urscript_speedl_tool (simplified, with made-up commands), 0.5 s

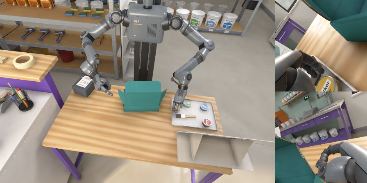R -142 790 759, 88 47 -3, -6 6 -100, 0, tips 35 77 94, 30 110 121, 6 41 65, -13 38 60. L 312 915 713, 17 98 -8, 44 0 90, 63, tips 17 -9 124, 27 -87 125, 6 -90 125, -13 -40 67. Base. Camera 1752, 3 73 68, 100 -3 0

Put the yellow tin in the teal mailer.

right: speedl(in_tool([0.000, 0.000, 0.000, 0.00, 0.00, 0.00]), a=5)
right: rq_move(255)
right: set_thumb([0.000, 0.000, 0.000])
right: set_index([0.000, 0.000, 0.000])
right: set_middle([0.000, 0.000, 0.000])
right: set_ring([0.000, 0.000, 0.000])
left: speedl(in_tool([0.003, 0.001, 0.013, 0.00, 0.00, 0.00]), a=5)
left: rq_move(106)
left: set_thumb([0.000, 0.004, 0.000])
left: set_index([-0.001, 0.008, 0.000])
left: set_middle([0.000, 0.010, 0.000])
left: set_ring([0.000, 0.000, 0.002])
set_base([0.000, 0.000, 0.000])
